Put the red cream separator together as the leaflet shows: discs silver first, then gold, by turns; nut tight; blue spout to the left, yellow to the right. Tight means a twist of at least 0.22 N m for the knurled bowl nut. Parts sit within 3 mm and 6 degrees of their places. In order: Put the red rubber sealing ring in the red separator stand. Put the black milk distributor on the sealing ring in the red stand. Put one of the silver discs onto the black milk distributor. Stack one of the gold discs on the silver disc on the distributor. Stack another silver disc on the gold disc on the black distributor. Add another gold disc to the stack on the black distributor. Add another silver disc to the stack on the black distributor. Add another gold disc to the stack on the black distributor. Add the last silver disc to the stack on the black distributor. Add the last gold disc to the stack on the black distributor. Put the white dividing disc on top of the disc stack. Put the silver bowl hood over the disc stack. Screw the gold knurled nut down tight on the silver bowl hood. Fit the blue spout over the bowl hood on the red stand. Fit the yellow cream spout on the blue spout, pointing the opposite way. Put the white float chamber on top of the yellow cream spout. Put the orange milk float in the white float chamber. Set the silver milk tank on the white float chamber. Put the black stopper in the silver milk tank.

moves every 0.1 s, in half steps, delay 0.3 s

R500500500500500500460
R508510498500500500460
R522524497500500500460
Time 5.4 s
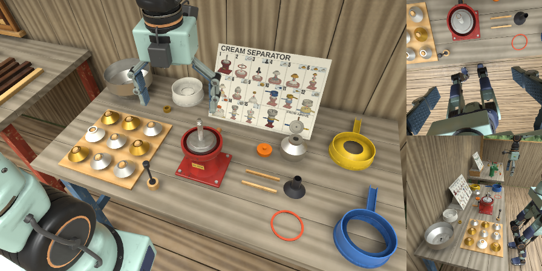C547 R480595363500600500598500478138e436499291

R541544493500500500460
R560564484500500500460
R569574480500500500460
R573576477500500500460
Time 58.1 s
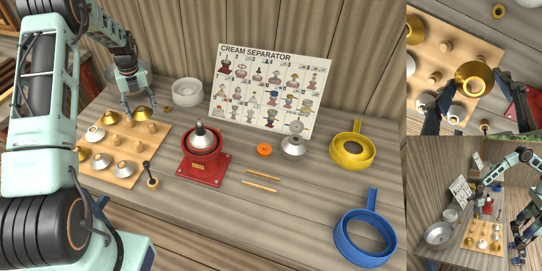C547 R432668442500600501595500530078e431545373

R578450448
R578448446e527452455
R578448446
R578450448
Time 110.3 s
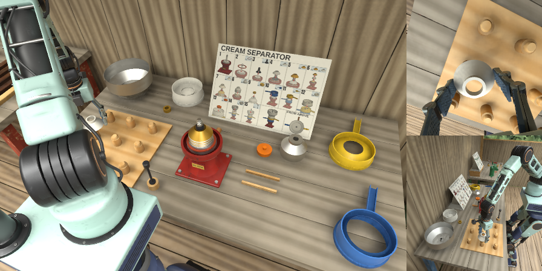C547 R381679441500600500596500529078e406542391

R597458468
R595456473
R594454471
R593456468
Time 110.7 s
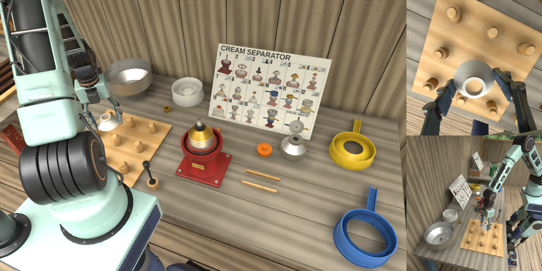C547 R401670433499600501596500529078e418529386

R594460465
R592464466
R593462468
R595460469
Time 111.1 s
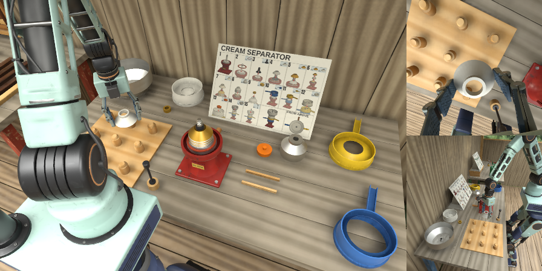C547 R422660426499600501596500529078e431519377

R593460468
R590460466
R591458468
R593456469
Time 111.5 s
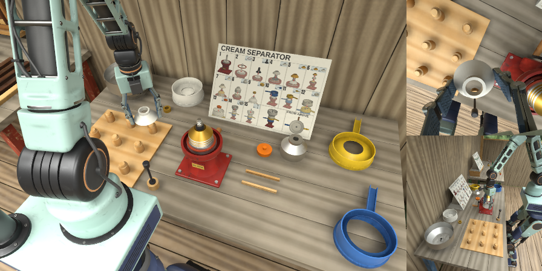C547 R443651418500600501596500529078e442512367

R596458471
R596464471
R594476471
R589490469
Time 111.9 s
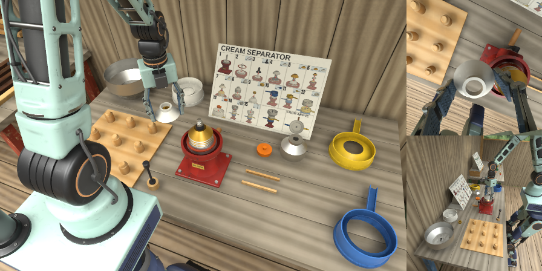C547 R464642411500600501596500529078e449507356

R568514475
R542536487
R518546497
R503544501
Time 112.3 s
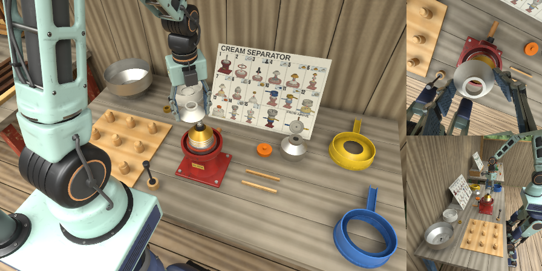C547 R483638405499600500596500529078e454505350

R496526501
hold
R500500500
hold
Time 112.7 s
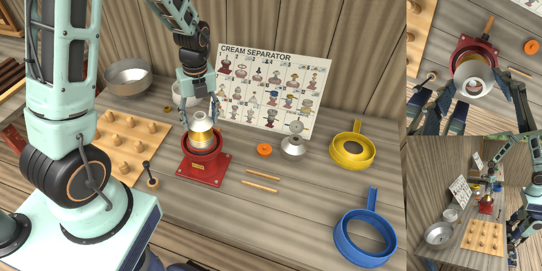C547 R487647404500600500596500529078e459509355

R500502500
R498516501
R497532499
R499534498
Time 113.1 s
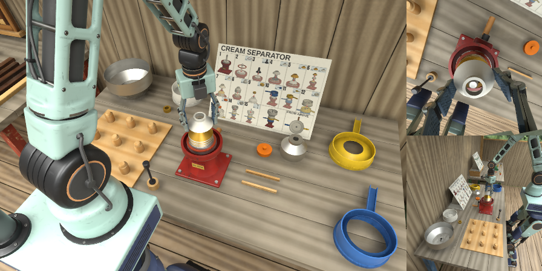C547 R487647404500600500596500529078e460509356

R499528498
R499522498
R500516500
R500508500
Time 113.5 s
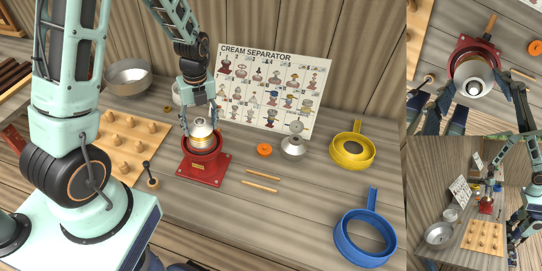C547 R487653404500600500596500529078e462511359

hold
hold
R500500500
hold
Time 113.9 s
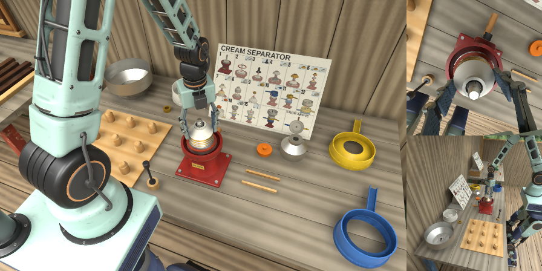C547 R486656404500600500596500529079e463513361

hold
hold
R500500500500500500514
R500500500500500500513
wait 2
R500494500
R502474499
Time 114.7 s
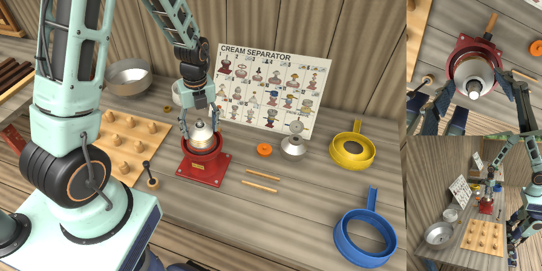C547 R486656404500600500596500529089e463513361

R504450499
R508422499
R518414502
R530428505
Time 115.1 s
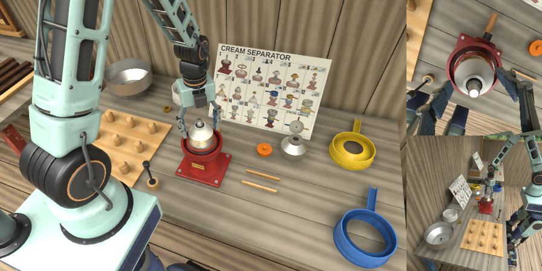C547 R487653404500600500596500529092e462511359

R549458509
R574490514
R592520515500500500474
R600540514
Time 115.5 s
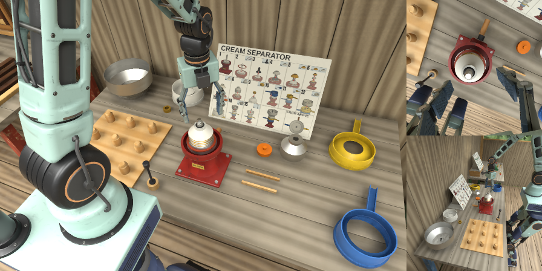C547 R490637404500600500596500529092e457506349

R600548514
R594550514
R589550514
R589552514
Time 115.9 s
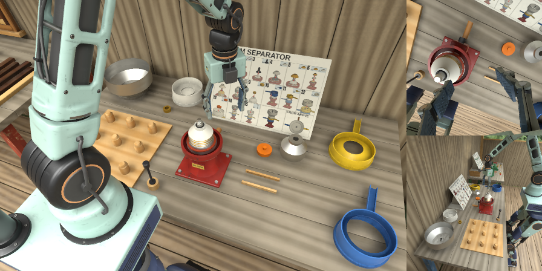C547 R509639407500600500596500529084e467512355

R591554513
R591552513
R591552513
R591554513
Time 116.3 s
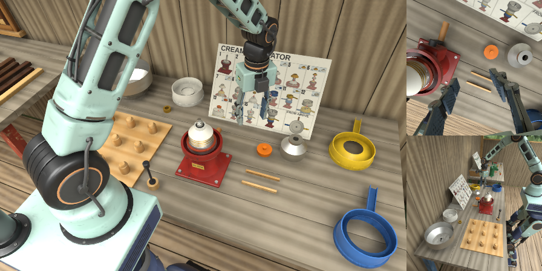C547 R529650410499600500596501529066e482524363

R592554515
R590552516
R579546514
R562534510
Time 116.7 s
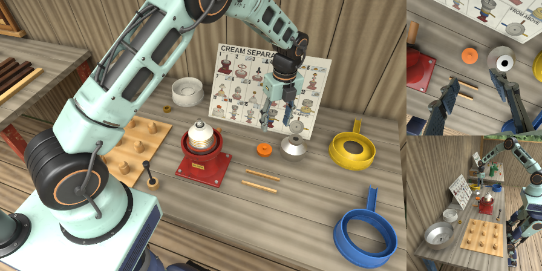C547 R550662413499600500596501529066e496540367

R540520508
R517510504
hold
R501498502
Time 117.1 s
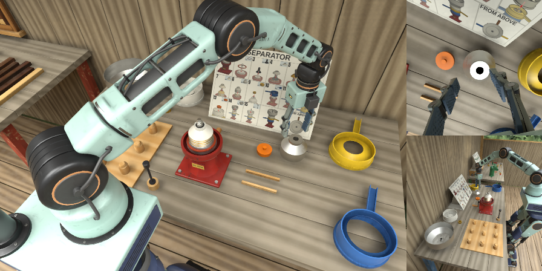C547 R567671415499600500596501529066e506558369

hold
hold
R498512501
R499526503
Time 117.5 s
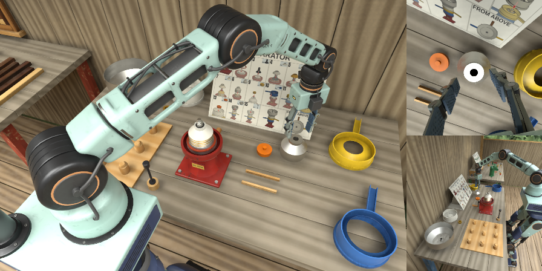C547 R569673416500600500596500529066e507561369

R499534503
R498532501
R498528501500498500500
R500522500
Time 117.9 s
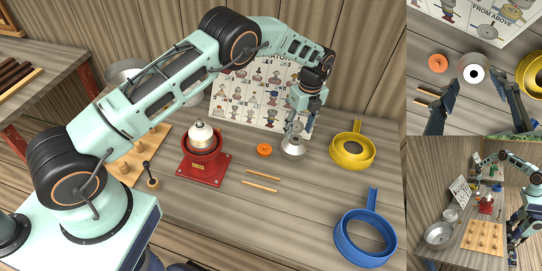C547 R569675416500600500596500529066e507563370

R500514500
R502506499
R500504500
hold
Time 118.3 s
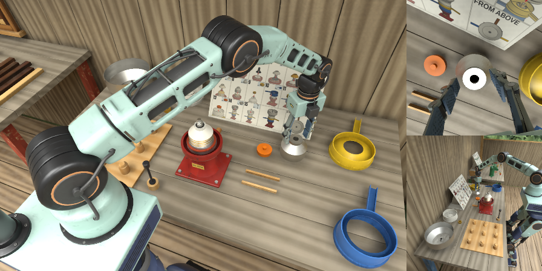C547 R569682416500600500595500530066e508567371

R500500500500500500469
hold
hold
hold
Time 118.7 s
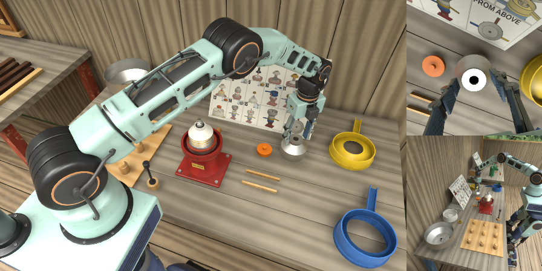C547 R569683416500600500595500530066e508568371

hold
hold
hold
hold
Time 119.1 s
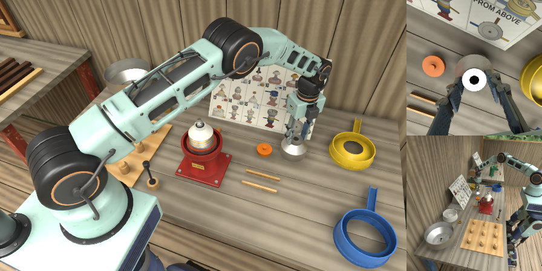C547 R569682416500600500595500530047e508568371

R496480500
R489458500
R471432498
R450416494
R432414491
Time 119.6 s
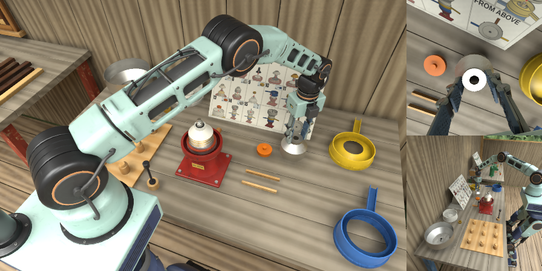C547 R568680416500600500595500530047e508566371

R419422487
R413428487499502503500
R414430489
R415430491
